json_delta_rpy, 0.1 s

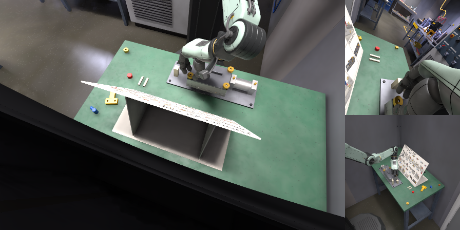R 587 66 907, -2 -2 -100, -54 -84 3, 24, tips 19 35 148, 31 77 150, 8 77 149, -14 49 80. Base. Camera 978 136 1405, -37 -14 -92, -33 94 -1

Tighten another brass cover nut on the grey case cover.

{"arm": {"position": {"x": -0.6, "y": 0.4, "z": -0.8}, "rotation": {"roll": 0.2, "pitch": 0.0, "yaw": 3.8}, "grip": 0.20}}
